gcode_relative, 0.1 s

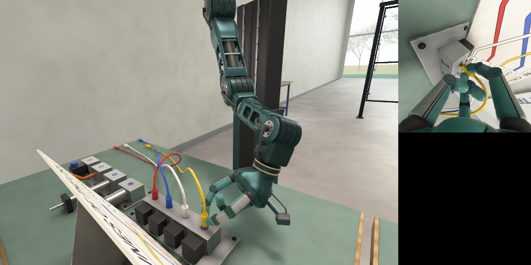R 364 408 71, 86 -12 -49, 50 -2 87, 21, tips 0 30 105, 11 7 152, -11 7 152. Base. Camera 540 733 387, -41 -86 -30, -89 44 -4

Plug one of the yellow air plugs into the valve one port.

G91 G1 X0.0 Y0.0 Z0.0 A0.0 B0.0 C0.0 S5.5
M100 (thumb) 0.0 0.1 1.0
M100 (index) 9.4 5.4 4.5
M100 (middle) -8.7 4.8 4.4
